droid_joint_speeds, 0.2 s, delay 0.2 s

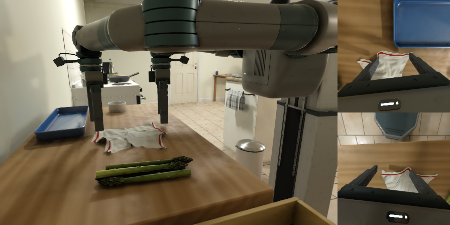R joints 97 12 -98 110 -86 82 -83, 490 37 49, 0 0 -100, 0 100 0, 118. L joints 89 19 -88 74 88 -91 -104, 712 89 48, 0 0 -100, 36 -93 0, 111. Torso joints 674. Base. Camera 539 742 235, -10 -96 -24, -99 11 -2

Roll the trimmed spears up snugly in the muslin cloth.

[0.01, 0.05, -0.01, -0.16, 0.04, 0.00, 0.41, 0.11, 0.06, 0.27, -0.10, 0.35, 0.06, 0.06, 0.64, 0.20, -0.004, 0.000, 0.000, 0.00]
